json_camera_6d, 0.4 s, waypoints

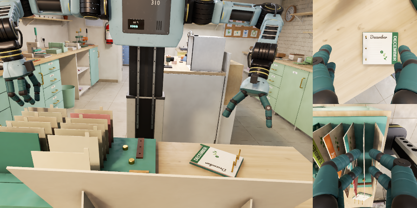R -426 -15 714, 14 92 37, 0 -37 93, 13, tips 19 -14 131, 19 15 131, -19 15 131, -19 -14 131. L 293 46 691, -27 96 -4, -84 -21 50, 112, tips 18 66 131, 19 -66 131, -19 -66 131, -19 66 131. Base. Camera 441, 4 -94 -33
{"right": {"position": [-0.426, -0.015, 0.714], "rotation": [-0.991, 0.129, 0.048, -0.003, -0.375, 0.927], "gripper": 0.013, "thumb": [0.019, -0.014, 0.131], "index": [0.019, 0.015, 0.131], "middle": [-0.019, 0.015, 0.131], "ring": [-0.019, -0.014, 0.131]}, "left": {"position": [0.293, 0.046, 0.691], "rotation": [-0.471, -0.164, -0.867, -0.841, -0.213, 0.497], "gripper": 0.112, "thumb": [0.018, 0.066, 0.131], "index": [0.019, -0.066, 0.131], "middle": [-0.019, -0.066, 0.131], "ring": [-0.019, 0.066, 0.131]}, "base": [0.000, 0.000, 0.000]}

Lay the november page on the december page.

{"right": {"position": [-0.428, 0.027, 0.730], "rotation": [-0.991, 0.126, 0.049, -0.002, -0.374, 0.927], "gripper": 0.013, "thumb": [0.019, -0.015, 0.131], "index": [0.019, 0.015, 0.131], "middle": [-0.019, 0.015, 0.131], "ring": [-0.019, -0.014, 0.131]}, "left": {"position": [0.293, 0.046, 0.691], "rotation": [-0.471, -0.164, -0.867, -0.841, -0.214, 0.497], "gripper": 0.112, "thumb": [0.018, 0.066, 0.132], "index": [0.019, -0.066, 0.131], "middle": [-0.019, -0.066, 0.131], "ring": [-0.019, 0.066, 0.131]}, "base": [0.000, 0.000, 0.000]}
